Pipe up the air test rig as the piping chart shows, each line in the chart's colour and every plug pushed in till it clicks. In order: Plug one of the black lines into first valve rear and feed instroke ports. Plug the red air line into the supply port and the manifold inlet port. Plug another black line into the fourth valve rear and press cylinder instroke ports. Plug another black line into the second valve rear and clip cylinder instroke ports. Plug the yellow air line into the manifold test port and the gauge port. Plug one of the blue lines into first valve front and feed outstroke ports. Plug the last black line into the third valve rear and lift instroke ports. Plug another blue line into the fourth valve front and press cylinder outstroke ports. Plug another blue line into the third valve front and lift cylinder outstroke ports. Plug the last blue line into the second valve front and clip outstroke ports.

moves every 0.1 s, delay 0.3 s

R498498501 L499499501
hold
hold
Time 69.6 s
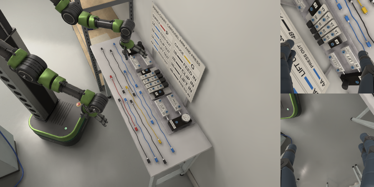C557 R431779387500600500596500471126t500425646i512574647m488574647e372693411 L490766496546588486416548526126t500575645i512426647m488426647e396703524

hold
hold
L498499500
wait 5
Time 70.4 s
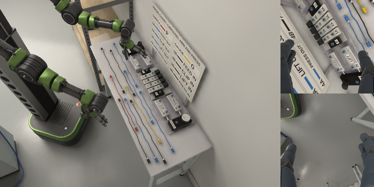C557 R431779387500600500596500471126t500425646i512574647m488574647e372693411 L490766496546588486416548526126t500575645i512426647m488426647e396703524

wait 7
R497499500t500501500i500499500m500499500 L498499500t500499500i500501500m500501500
R494502494500500497500t500509500i500491500m500491500 L493500496501499500500t500491500i500509500m500509500
R491507486500499495500t500512500i500488500m500488500 L486501491502497499500t500488500i500512500m500512500
R484514473500499490500t500511500i500489500m500489500 L472503481504494499500t500489500i500511500m500511500
R477519461501498486500t500510499i500490499m500490499 L460505472505492498500t500489500i500511500m500511500
R469522454501497484500t500511500i500489500m500489500 L449507464506490497500t500489500i500511500m500511500
R463520452500497484500t500511500i500489500m500489500 L442508460507490496500t500489500i500511500m500511500
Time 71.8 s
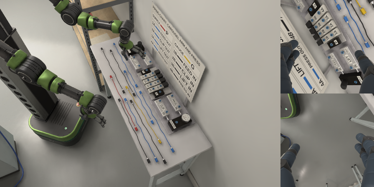C557 R430781383504600500596496472109t500436646i512562647m488562647e368697410 L487767494546588489415548524110t500564646i512437647m488437647e393705523

R460516455499497485500t500512500i500488500m500488500 L438509459506490496500t500489500i500511500m500511500
R457512459499497486500t500511498i500489497m500489497 L436508460506490495500t500489498i500511497m500511497
R456507464498497488500t500511494i500489493m500489493 L435508462504491495500t500489494i500511493m500511493
R455503468498498490500t500512488i500488487m500488487 L435507463504492494500t500488489i500512488m500512488
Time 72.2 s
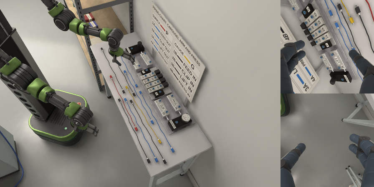C557 R420788368521598502595480474085t500449646i512550647m488550647e353708407 L470769481550586501415549518085t500552646i512449647m488449647e380713519

R454499470497498492500t500512485i500488486m500488486 L434506464502494494500t500487485i500512486m500512486
R452496471497499493500t500511489i500489490m500489490 L434505465502495494500t500489489i500511490m500511490
R450494472496499494500t500511494i500490495m500490495 L433503466501496495500t500489494i500511495m500511495
R449492473496500496500t500510498i500490499m500490499 L433502467500497495500t500490498i500510499m500510499
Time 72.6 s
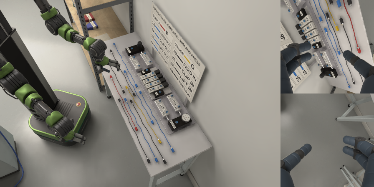C557 R406790357533594501592468478053t500464635i512534635m488534635e339716407 L449771469555583510417554513054t500537636i512465636m488465636e366719517

R448489473496500497500t500508500i500496500m500496500 L432501468499498496500t500494499
R447487473495501499500t500506498i500496499m500496499 L432501469499499497500t500494499i500506499m500506499
R444486473495501500500t500503500i500497500m500497500 L431500470499500497500t500499499i500501499m500501499
R442484474494502501500t500504498i500496499m500496499 L431499471499501498500t500494497i500504498m500504498
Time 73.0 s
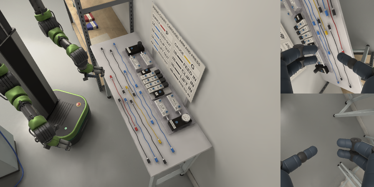C557 R391787347539592498590462480031t500476630i512523631m488523631e328720410 L428772458560579513420559510031t500525630i512477631m488477631e355722517

R440483473494503503500t500511495i500491497m500491497 L431498472498503499500t500497500i500502500m500502500
R438481474494504504500t500502500i500499500m500499500 L431497473498504500500t500494498i500505499m500505499
R437480474494505505500t500507497i500494498m500494498 L431496474498505500500t500489494i500509496m500509496
R435480475494506506500t500496504i500502502m500502502 L431495476499505501500t500498500i500502500m500502500
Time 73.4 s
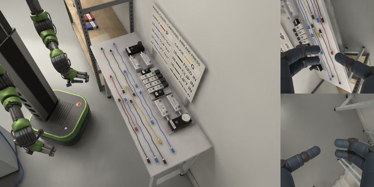C557 R373783338538592492590461480021t500481628i512519630m488519630e320723412 L406772448562577512422561510023t500520628i512480630m488480630e347724517

R435479476494506507500 L432495478499506501500t500503503i500498502m500498502
R434478477494507508500t500495503 L434494480500506502500
R435478480495507509500 L437493482500507502500
R439479483495507509500 L442493484500507502500i500499500m500499500
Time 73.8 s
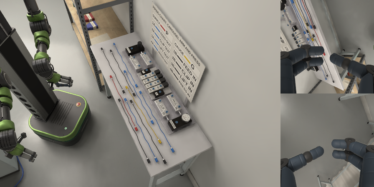C557 R352777329533593484591464477017t500483629i512517630m488517630e314724413 L384771439563578507422561514014t500516627i512485629m488485629e342724516

R450482487496506507500 L453494488500506502500
R463486491497505506500 L465495492500505502500
R478491495 L479497496
R489495498
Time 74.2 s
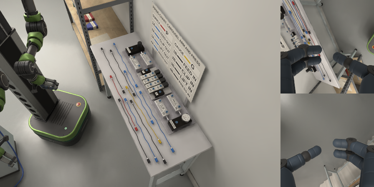C557 R332770323523595477592471472021t500480630i512519631m488519631e311724413 L365769433562579503423560520020t500519630i512482631m488482631e337723514

hold
L499499501
hold
hold
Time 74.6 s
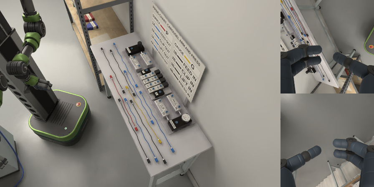C557 R327768321519595475592474470021t500480630i512519631m488519631e310724412 L360768432561579501422559522020t500519630i512482630m488482630e336723513

hold
R499499502
R499498503 L499499502
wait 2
L499499502
